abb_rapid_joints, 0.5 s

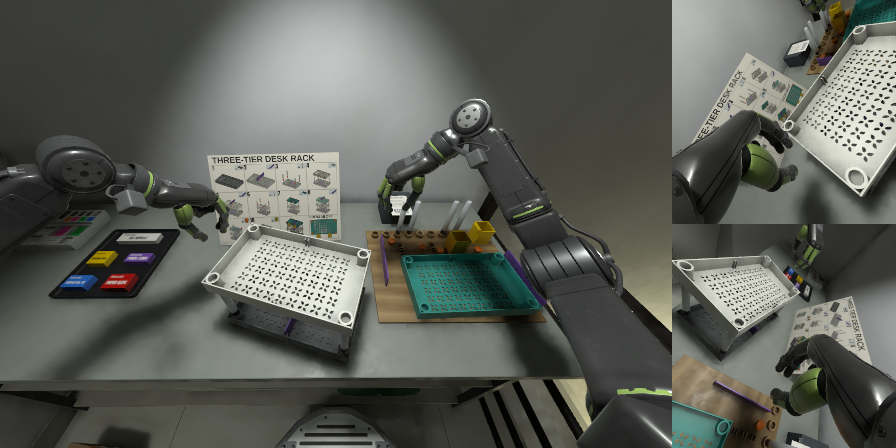R joints 71 28 -39 73 89 -100 -48, 539 -152 249, 0 0 -100, 4 100 0, 23, tips 15 28 124, 23 66 126, 6 66 125, -10 41 66, -22 39 59. L joints 72 71 -55 113 92 -71 0, 453 271 249, 0 0 -100, -76 64 0, 23, tips 15 -28 125, 24 -66 126, 6 -66 125, -10 -40 66, -21 -39 60. Torso joints 379. Base. Head 0 43. Camera 106 0 593, 73 0 -68, 0 -100 0
T_ROB_R: MoveAbsJ [71.0,28.5,-38.7,73.4,89.3,-99.9,-48.0], vmax, fine, tool0;
T_ROB_R: g_MoveTo 22.8;
T_ROB_R: Set_thumb [14.8,27.9,124.4];
T_ROB_R: Set_index [23.2,65.8,125.6];
T_ROB_R: Set_middle [6.5,65.7,124.9];
T_ROB_R: Set_ring [-10.1,40.7,65.7];
T_ROB_R: Set_little [-21.7,39.5,59.1];
T_ROB_L: MoveAbsJ [72.3,71.2,-55.4,113.0,91.6,-71.5,0.3], vmax, fine, tool0;
T_ROB_L: g_MoveTo 23.3;
T_ROB_L: Set_thumb [15.0,-27.6,124.7];
T_ROB_L: Set_index [23.7,-65.9,125.9];
T_ROB_L: Set_middle [6.3,-65.9,125.1];
T_ROB_L: Set_ring [-10.0,-39.9,65.7];
T_ROB_L: Set_little [-21.0,-39.4,59.6];
Set_torso [379.1];
Set_base [0.0,0.0,0.0];
Set_head [0.0,42.9];

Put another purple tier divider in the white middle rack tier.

T_ROB_R: MoveAbsJ [67.5,28.8,-39.1,74.2,87.9,-97.4,-49.8], vmax, fine, tool0;
T_ROB_R: g_MoveTo 23.3;
T_ROB_R: Set_thumb [14.6,28.0,124.4];
T_ROB_R: Set_middle [6.5,65.8,124.9];
T_ROB_R: Set_ring [-10.1,40.7,65.5];
T_ROB_R: Set_little [-21.5,39.5,59.1];
T_ROB_L: MoveAbsJ [72.3,71.3,-55.4,113.1,91.6,-71.4,0.3], vmax, fine, tool0;
T_ROB_L: g_MoveTo 23.4;
T_ROB_L: Set_thumb [14.9,-26.9,124.4];
T_ROB_L: Set_middle [6.3,-66.2,125.2];
T_ROB_L: Set_ring [-10.1,-39.9,65.6];
T_ROB_L: Set_little [-20.7,-39.4,59.7];
Set_base [0.0,0.1,0.0];
Set_head [0.1,42.9];
